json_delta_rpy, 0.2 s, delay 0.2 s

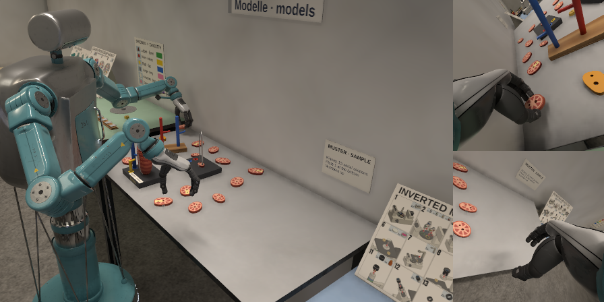R 501 -328 180, 1 0 -100, 100 0 1, 65, tips 15 7 125, 21 87 126, 4 87 125. L 412 569 54, 2 -1 -100, -76 64 -2, 31, tips 16 -22 124, 21 -68 125, 4 -69 125. Base. Camera 648 -1320 750, -1 91 -41, 100 1 0

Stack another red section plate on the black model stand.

{"left": {"position": {"x": -9.6, "y": -9.3, "z": 5.5}, "grip": 0.17}}
